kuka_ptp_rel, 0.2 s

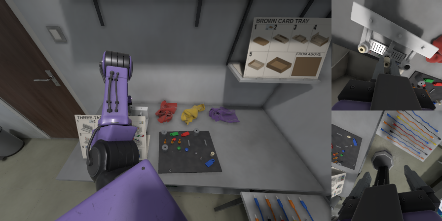R joints 168 33 40 112 -3 -98 76, 392 -161 492, 0 0 -100, 0 -100 0, 94. L joints 137 47 -56 81 35 -49 -5, 241 719 162, 0 0 -100, 91 -41 0, 18. Torso joints 825. Base. Head 53 45. Camera 99 65 783, 42 56 -71, 80 -60 0

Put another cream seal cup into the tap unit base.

L: PTP_REL {A1 -0.28, A2 0.29, A3 0.33, A4 0.15, A5 -0.12, A6 0.59, A7 -0.28}
L: GRIP(8.5)
